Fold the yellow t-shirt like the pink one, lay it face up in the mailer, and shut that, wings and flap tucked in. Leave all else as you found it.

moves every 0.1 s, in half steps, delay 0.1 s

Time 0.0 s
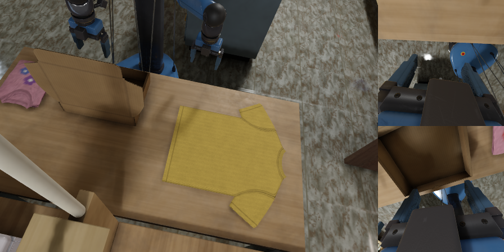C560 R433677423500600500405500532094e414643497 L537700439500600500405500532094e504658510

hold
B500502500
B501509500
B502518500
B503527500
B503534500
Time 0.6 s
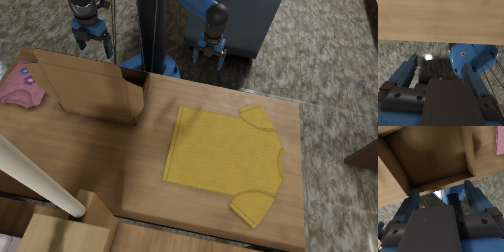C560 R437677422500600500405501532094e418643495 L541699437500600500405501532094e508658508

B504541500
B505547500
B505551500
B505554500
B506555500
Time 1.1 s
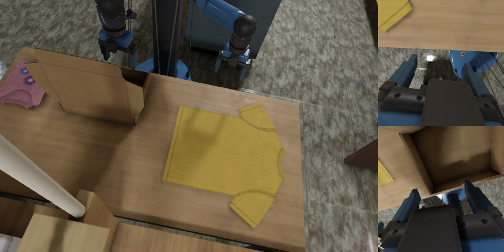C560 R461677411500600500405500532094e439643486 L565700426500600500405500532094e530658498

B506555500
B505553500
B505550500
B505546500
B504541500
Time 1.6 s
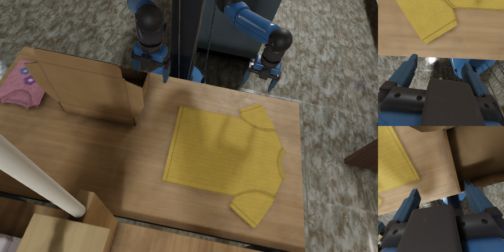C560 R488677398500600500405500532094e467643473 L592700414500600500405500532094e557658486

B503534500
B502526500
B502518500
B501509500
hold
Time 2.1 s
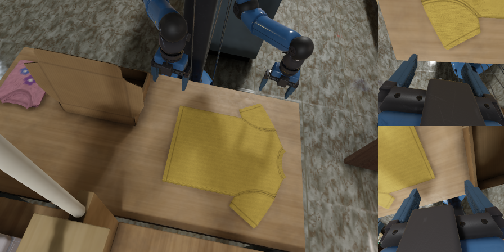C560 R503677392500600500405500532094e483643466 L607700407500600500405500532094e573658479

hold
hold
hold
hold
hold
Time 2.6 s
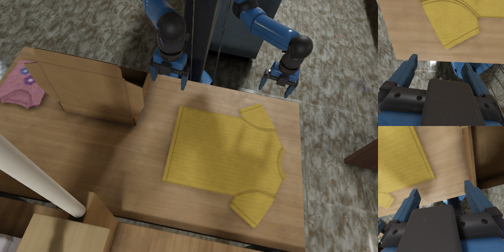C560 R502677393500600500405500532094e483643466 L605699408500600500405500532094e573658479

hold
hold
hold
hold
B502504500
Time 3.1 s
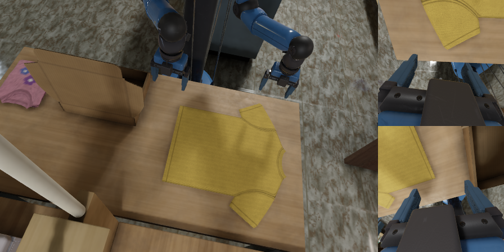C560 R502677393500600500405500532094e483643466 L606700408500600500405500532094e573658479

B509514500
B517526500
B523537500
B527544500
B530547500
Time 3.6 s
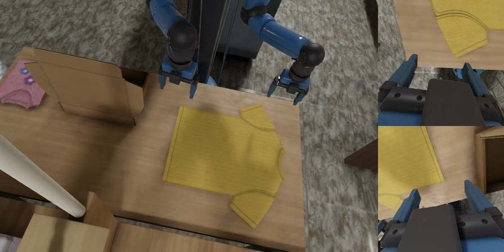C560 R511677382500600500405500532094e491643457 L615699397500600499405501532094e581658469

B529545501
B525539501
B519530500
B512518499
B504507500
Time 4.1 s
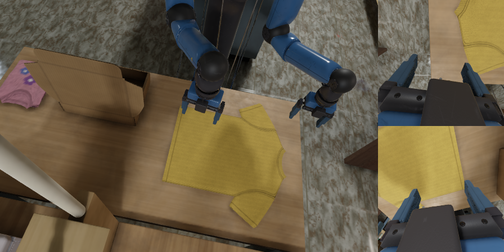C560 R528677360500600501405499532094e508643435 L632700376500600500405500531094e598658448

hold
hold
hold
hold
hold
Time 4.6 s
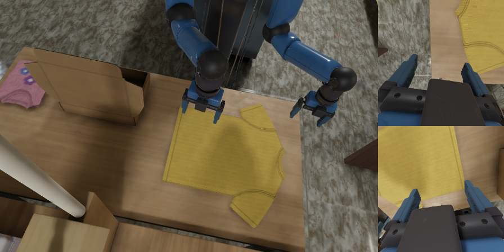C560 R528677361500600500405500532094e509643434 L632699376500600500405500531094e599658447

R499512516500498500495 L487502509500494500495
R494520536500498500490 L467502523500488500490
R491524549500496500500 L457500533500484500500
R490528551500496500490 L454500535500482500490
R492534555500496500500 L452506537500480500500
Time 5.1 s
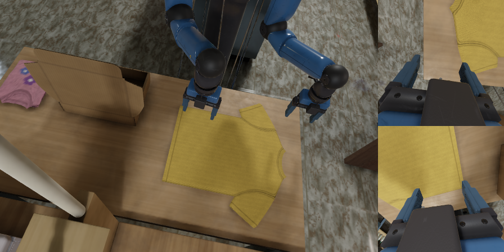C560 R527682370500600500404500529076e507648443 L624700382500600500402500520076e596658455

R494540556500494500491 L450512536500478500491
R493546559500494500500 L448514537501476502500
R493544559500494500500 L462510530501482502500
R494526539 L485504513
L497500502498498501500
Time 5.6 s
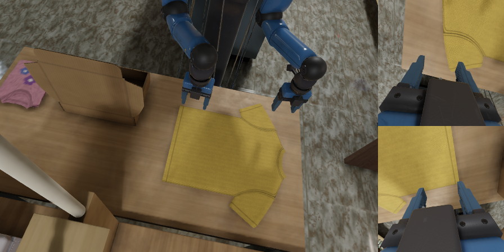C560 R525693384500600500403500524067e503655458 L613703390500600500400500504067e594657466

hold
hold
hold
R500500500
hold
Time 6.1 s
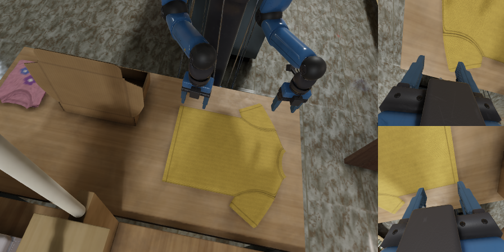C560 R525693384500600500403500525067e503655458 L613703390500600500400500503067e594657467

L500498503
hold
hold
hold
R500512510500498500497 L486504505500496500497
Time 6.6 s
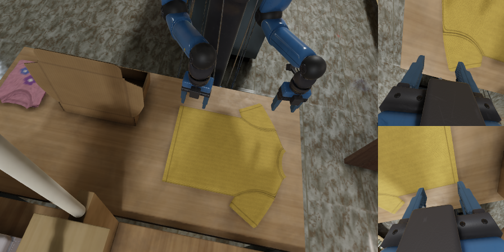C560 R525693384500600500403500525067e503655458 L613703390500600500400500503067e594657467

R498524521 L473508510500490500492
R495530528500498500500 L464510516500486500500
R495532531500496500489 L460510516500484500486
R493538532500496500500 L457514519500480500500
R493544532500494500492 L455520520500478500492
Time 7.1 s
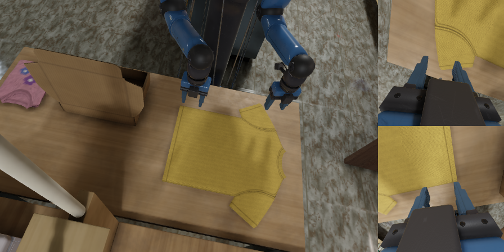C560 R524700391500600500402500522053e502656465 L605705393500600500400500492053e596656471

R497546530500494500500 L460524519500476500500
R497546527500494500500 L465526520501474502500
R498544521 L471528521501480502500
R499540516500500500497 L477530524500488500497
R501534512500500500500 L486530525500492500500
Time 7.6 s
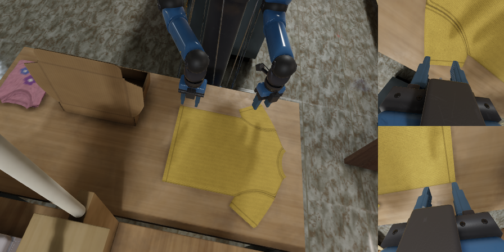C560 R523713398500600500402500518041e499658473 L595713399501600501404501471042e600654478

R500530510 L491528526498492501500
R499524506 L496526522498494501500
R498520504 L500522520501496502500
R500516503 L501518519501496502500
R501512502 L502516516500496500500
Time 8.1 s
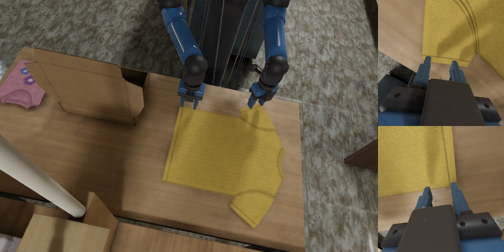C560 R523721400500600500402500518041e499658475 L593720406500600501406500465042e603651484

L501510509
R500500500
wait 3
R500500500
R499504498 L500504500
R500510497 L499506498
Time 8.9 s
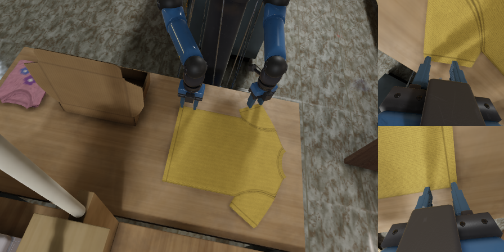C560 R523722400500600500402500518041e499658475 L593722407500600500407500464042e603651485

R500510497 L499506498
R500508500 L500504500
R500502500
L500502503
R500500500
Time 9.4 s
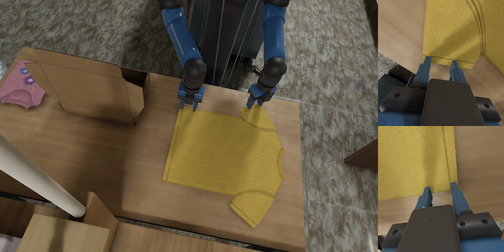C560 R523724399500600500402500518041e499658475 L593723406500600500407500464042e603651485

R500504500 L500502500
hold
R500500500500500500497 L500502500498498501500
R500502500 L500502500
L500502500500500500497
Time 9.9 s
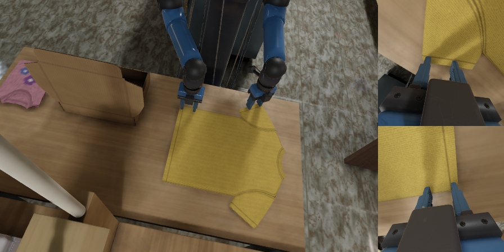C560 R523724399500600500402500518041e499658475 L593724407500600500407500464042e603651485

R498502501500500500508 L500500500500500500508
L500500500
R500500500
hold
hold
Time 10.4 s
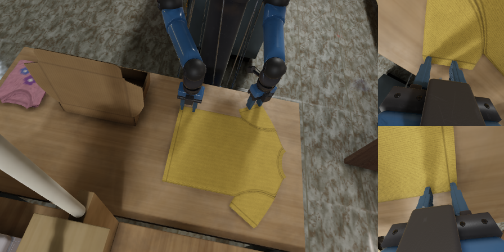C560 R523724399500600500402500518039e499658475 L593724407500600500407500463040e603651485

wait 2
R500502500
L500502500
R500502500
L500502500
R500504500 L500502500
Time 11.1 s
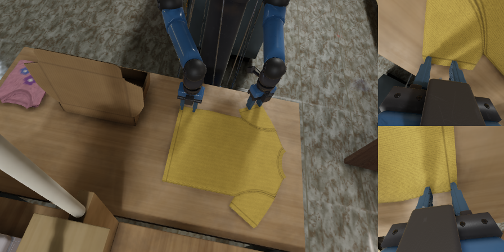C560 R523725399500600500402500518039e499658475 L593724407500600500407500463040e603651485

L500502500
L500502500
hold
L500502500
L500504500
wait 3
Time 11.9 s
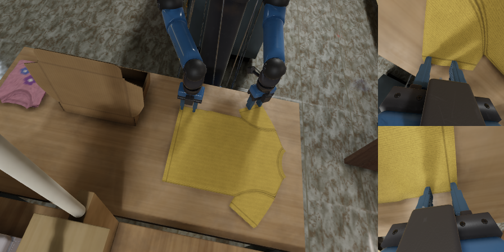C560 R523725399500600500402500518039e499658475 L593725407500600500407500463040e603651485

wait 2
R501504502502500499494 L500502500500500500494
hold
R503504500500500500490 L500504500500500500490
R504504499
R504504499500500500494 L500504500500500500490
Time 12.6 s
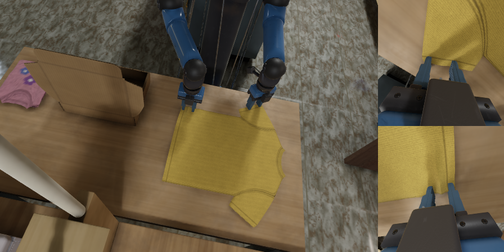C560 R523725399500600500402500518030e499658475 L593725407500600500407500463039e603651485

R504504499 L500502500500500500494
R504504499502500499495 L500502500502500499490
R506506501 L500504500
R506504501500500500495 L500504500500500500495
hold
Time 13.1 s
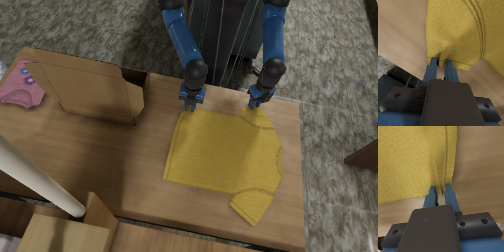C560 R524725399500600500402500518015e499658474 L593725407500600500407500463015e603651485

R503506500502500499495 L501504502500500500495
R504506499
R504504499502500499497 L501502502502502499497
R507504500 L501504502
L500504500501500502495
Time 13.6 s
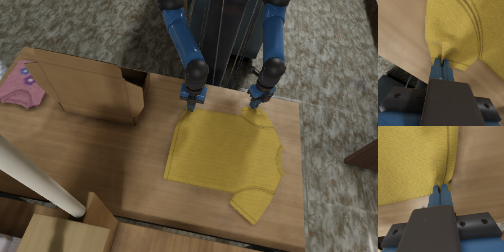C560 R525725399500600500402500518005e499658474 L593725407501600499407500464005e603651485

R504506499500500500500
R504504499
R504504499
hold
hold
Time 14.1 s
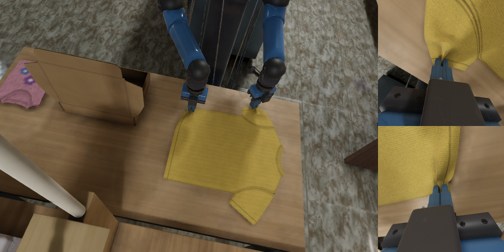C560 R526725399500600500402500518005e500658473 L593725407500600500407500464003e603651485

R503506500
hold
L501506502
R500504500
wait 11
R500498497 L499488496502502499500
R501492494 L497470490502506499500
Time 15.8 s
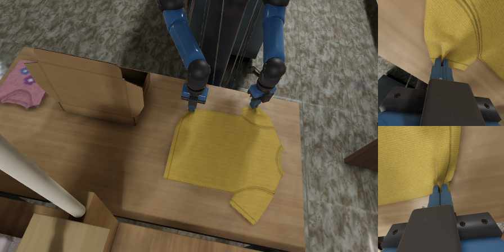C560 R526725399500600500402500518005e500658473 L593724407500600500407500464003e603651485

R500486493 L498462484502508499500
R500484493 L497462482502508499500
R499484491 L496462481500508500500
R499486491 L496464478500510500500
R499486491 L495466476500512500500
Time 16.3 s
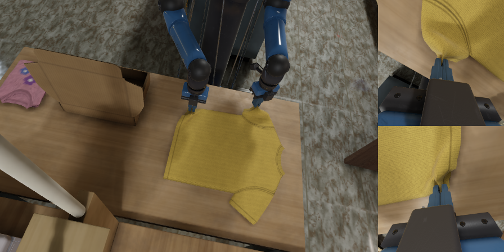C560 R526721397500600500402500518005e500658472 L592715402500600500405501470003e603652481

R497486490 L495466472500512500500
R496488488 L496468471500514500500
R498488487 L495470469500514500500
R498488487 L494472467503514500500
R497490485502500499500 L493474466503516500500
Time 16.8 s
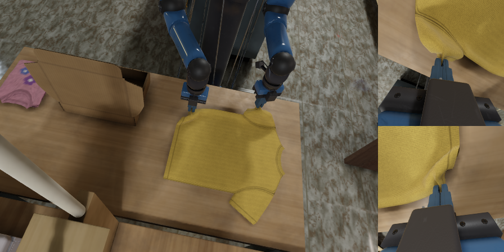C560 R525718394500600500402500518005e501657469 L591706395500600500402500482003e602655474

R497492485 L493476466500518500500
R497490485 L493478463500518500500
R497492485501500502500 L495482462502518499500
R497494485503500500500 L494484460502518499500
R498494484 L491486460503518500500
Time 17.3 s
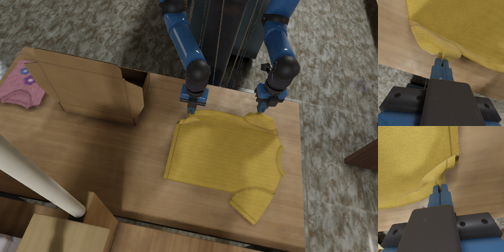C560 R525715390500600501402500518005e502657465 L589700385501600502400501498003e600658461

R497494482502500499500 L492490461503518500500
R496496483503500500500 L493492459503520500500
R497496485503500500500 L493494463503518500500
R499498491 L495496476500510500500
L500498493500504500500
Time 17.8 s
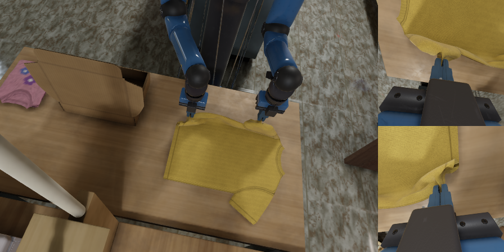C560 R524714385501600504402500518005e502655460 L587697374501600504401500516003e598658448

hold
hold
L498500501
hold
hold
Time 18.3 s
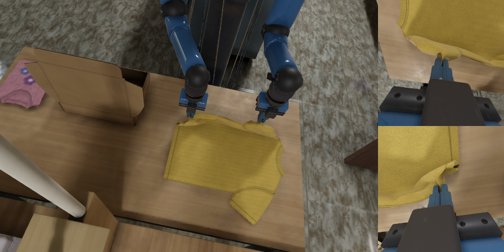C560 R524714385501600504402500518005e503655459 L587697373501600504402500518003e598658447

hold
hold
hold
hold
hold
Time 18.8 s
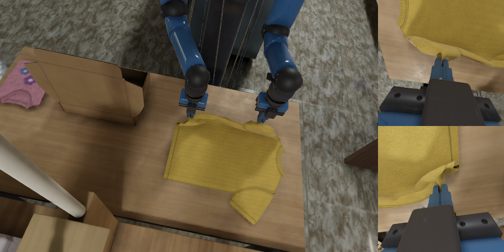C560 R524714385501600504402500518005e503655459 L587697373501600504402500518003e598658447

hold
hold
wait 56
R499498491502500499500 L497496485500508500500
R497496485504500499500 L492494469503516500500
R497496482504500499500 L491500460506520501500
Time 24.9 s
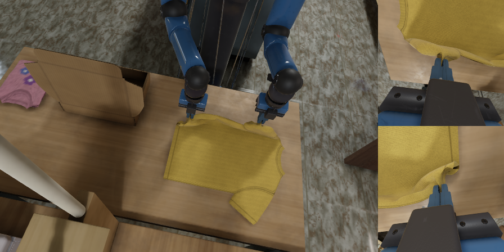C560 R523713383501600505402500518005e503654457 L586696370501600505403500523003e597658443

R497500482506500498500 L491506457506520501500
R497502482506500498500 L491508460506520501500
R497504485507500500500 L492510461506518501500
R497504485507500500500 L493514463506518501500
R497504485506500498500 L494516465507518500500
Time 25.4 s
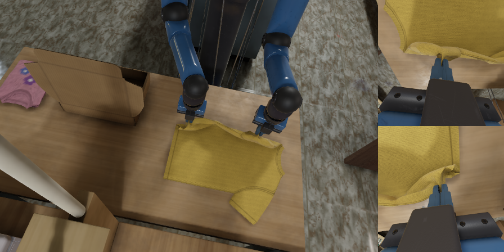C560 R523714378502599512402500518005e504652449 L584699358502599511409497541003e595656429

R498506487506500498500 L493518466507516500500
R497506485507500500500 L493520466508516501500
R498508487509500499500 L494524467508514501500
R498508487509500499500 L495526469507514503500
R499508488507498500500 L495526472506514501500
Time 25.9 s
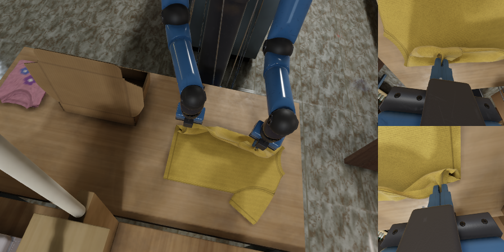C560 R522717374503598519402500518005e505648441 L582706349503598519416492553003e593652417

R499510488506500498500 L496528474507512500500
R497510490508500497500 L495530476508512501500
R496510491507500500500 L495532479507510503500
R499512491507500500500 L496532481506508501500
R501512494506500498500 L497532482506508501500
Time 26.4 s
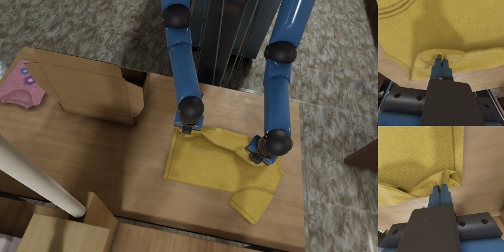C560 R521720372504596526402500518005e505642432 L581714343505596526422487561003e591647405

R501510494504500499500 L498534484506508501500
R499510496504500499500 L498532487504506502500
R499506498 L499518491501504502500
L499506498
hold
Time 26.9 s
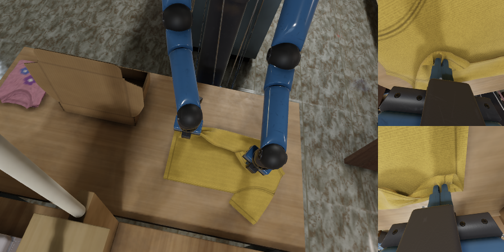C560 R521722370505595529402500517005e506639428 L581721339505596529425484564003e590643398

hold
L500498500
hold
R500498500 L500496500
R500494503 L501490504499498498500
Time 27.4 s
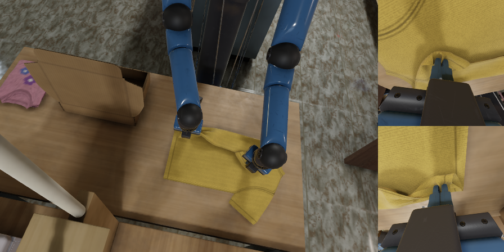C560 R521722371505595529402500518005e506639428 L581721340505596529425485564003e590643399

R500490507 L503484510500496497500
R500490510 L504482512500494497500
R500488510 L505482514500494497500
R501488512 L505482514500494497500
R502490513 L504486517500494497500
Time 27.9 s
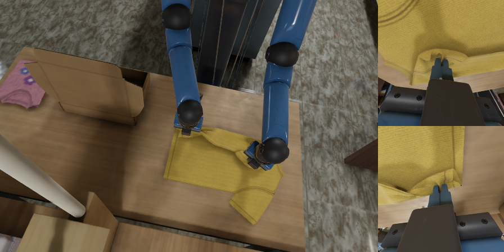C560 R521719373505596529402500518005e505642432 L581716343506596529421487560003e591646403

R500494514 L506490518502492499500
R500498514 L506496518500494500500
R500500514 L506502518
R500502514 L506506515
R500504510 L505510514
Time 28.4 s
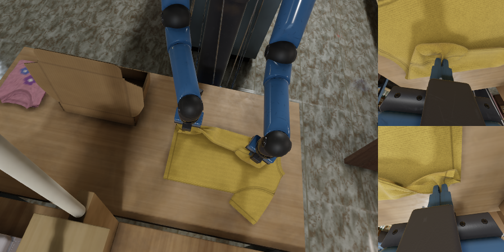C560 R522718377505596529402500518005e505645436 L583715347505596529419487557003e592649409

R501504509 L503510510
R500504507 L503510508
R499504506 L502508506
hold
L501500502
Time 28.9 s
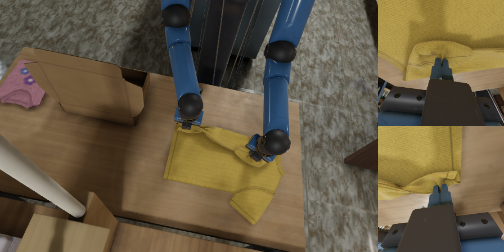C560 R522719378505595529402500518005e504646438 L584718349505596529419487557003e593650410

R500498500
hold
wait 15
L502486506497496500500
L505474514494494499500
L506468518494492499500
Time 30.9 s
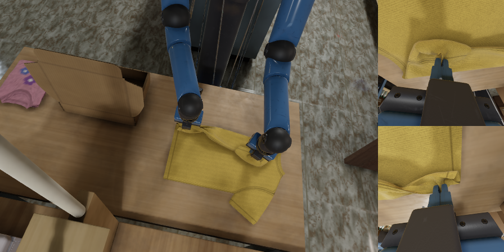C560 R522719378505595529402500518005e504646438 L584716350505596528418488555003e593650412

L506464523492490499500
L509460526490488500500
L511458529490486500500
L512460533489484498500
L512464538488482497500
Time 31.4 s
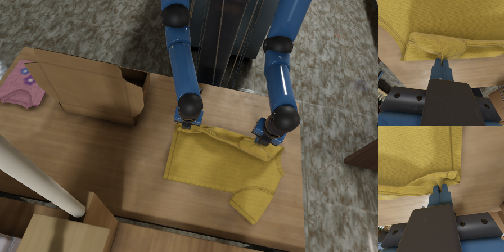C560 R522719378505595529402500518005e504646438 L587704358503598518411495545003e595656426

L512470541489480498500
L513476542490482500500
L512480541490484500500
L511484539491484501500
L510488535493486500500
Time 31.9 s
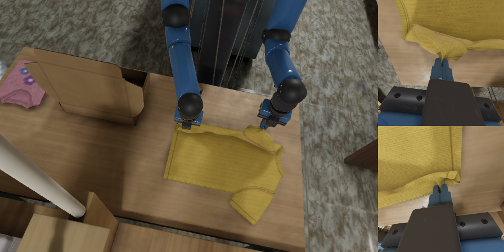C560 R522719378505595529402500518005e504646438 L590697369501600508405499530003e598658442

L507490530494488499500
L506492525497490500500
L505494521497492500500
L504498512
L501500504
